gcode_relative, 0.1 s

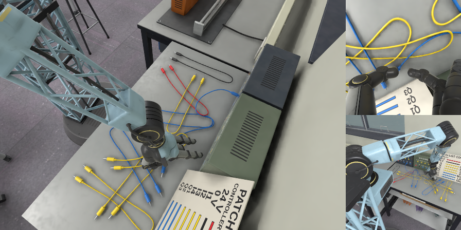R 744 -321 27, 20 -5 -98, 73 67 12, 20, tips 0 -23 158, 30 123 159, 0 20 159, -30 123 159. Camera 811 -469 712, -15 44 -89, 93 37 3

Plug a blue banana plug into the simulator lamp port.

G91 G1 X-0.2 Y-0.6 Z-2.6 A0.0 B0.0 C0.0 S22.5
M100 (thumb) 0.0 -0.3 -1.0
